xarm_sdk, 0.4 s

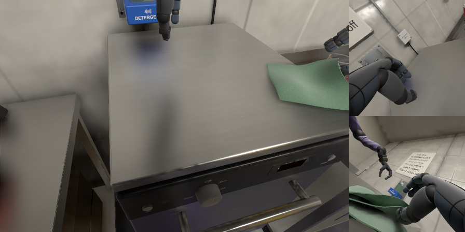R 474 -433 1173, 56 67 -50, 32 37 87, 40, tips 17 13 106, 26 68 107, 7 68 107. L 589 -111 1228, 28 -13 -95, -86 40 -31, 31, tips 17 -17 106, 26 -64 107, 7 -64 107. Head -15 44. Camera 215 -23 1352, 69 -19 -70, -26 -97 0
right.set_servo_cartesian([474.2, -433.1, 1173.1, 119.7, -0.4, 139.9])
right.set_gripper_position(409)
right.move_thumb(16.6, 12.5, 105.7)
right.move_index(26.3, 67.8, 106.7)
right.move_middle(7.2, 67.8, 106.7)
left.set_servo_cartesian([589.4, -111.0, 1228.4, -162.0, -0.2, -115.1])
left.set_gripper_position(324)
left.move_thumb(16.8, -16.8, 106.0)
left.move_index(26.3, -63.9, 106.6)
left.move_middle(7.2, -63.9, 106.6)
head.move(-15.0, 43.9)

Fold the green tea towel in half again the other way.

right.set_servo_cartesian([473.2, -434.3, 1166.8, 119.7, -0.4, 139.9])
right.set_gripper_position(256)
right.move_thumb(16.6, 19.9, 105.7)
right.move_index(26.3, 59.0, 106.7)
right.move_middle(7.2, 59.0, 106.7)
left.set_servo_cartesian([589.5, -111.0, 1228.4, -162.0, -0.2, -115.1])
left.set_gripper_position(322)
left.move_thumb(16.9, -16.8, 106.0)
left.move_index(26.3, -64.4, 107.0)
left.move_middle(7.2, -64.4, 107.0)
head.move(-15.1, 43.8)
